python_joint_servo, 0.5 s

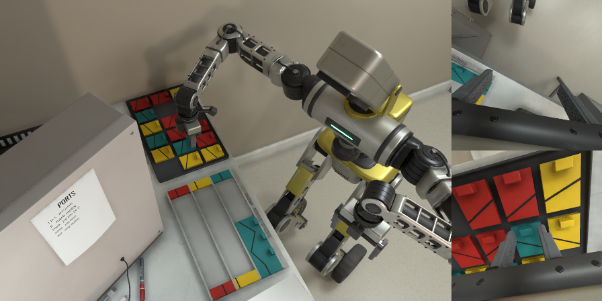R joints 72 94 -81 114 87 -81 40, 325 -437 37, 1 0 -100, 33 94 1, 38. L joints 102 60 -76 130 -69 104 -106, 309 209 197, 0 0 -100, 0 100 0, 110. Torso joints 294. Base. Camera 872 309 1176, -42 -44 -80, -72 69 1
right.servo_j([1.251, 1.637, -1.408, 1.996, 1.527, -1.412, 0.697])
right.gripper.move(0.038)
left.servo_j([1.782, 1.041, -1.327, 2.265, -1.209, 1.821, -1.858])
left.gripper.move(0.110)
torso.move(0.294)
base.move(0.000, 0.000, 0.000)

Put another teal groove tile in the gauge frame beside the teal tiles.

right.servo_j([1.234, 1.632, -1.421, 1.991, 1.514, -1.384, 0.699])
